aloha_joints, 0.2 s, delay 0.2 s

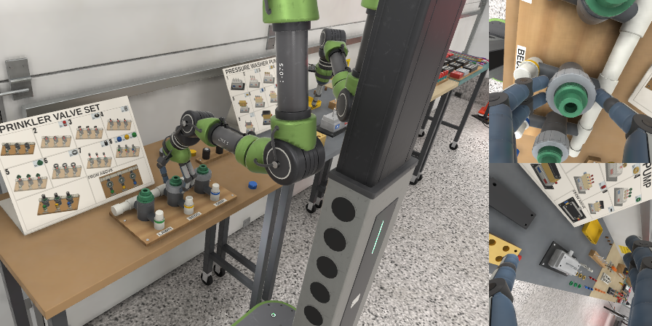R joints 41 -10 125 0 -110 0, 388 -486 259, 53 -46 -71, 53 -47 71, 126, tips 0 -75 146, 12 74 147, -12 74 147. L joints -6 -22 108 -15 -48 -156, 380 213 83, 0 0 -100, 98 20 0, 54, tips 0 37 145, 12 -34 147, -12 -35 147. Torso joints 840. Camera -432 893 792, 55 -67 -50, -73 -67 11
[-0.098, -0.391, 1.883, -0.266, -0.832, -2.725, 0.43, 0.000, 0.037, 0.145, 0.012, -0.034, 0.147, -0.012, -0.035, 0.147, 0.712, -0.175, 2.184, 0.003, -1.924, 0.005, 1.00, 0.000, -0.075, 0.146, 0.012, 0.074, 0.147, -0.012, 0.074, 0.147, 0.840]

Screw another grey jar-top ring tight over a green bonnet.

[-0.247, -0.295, 1.817, -0.666, -1.296, -1.834, 0.55, 0.000, 0.045, 0.145, 0.012, -0.042, 0.147, -0.012, -0.042, 0.147, 0.711, -0.174, 2.184, 0.003, -1.924, 0.005, 1.00, 0.000, -0.075, 0.146, 0.012, 0.074, 0.147, -0.012, 0.074, 0.147, 0.840]
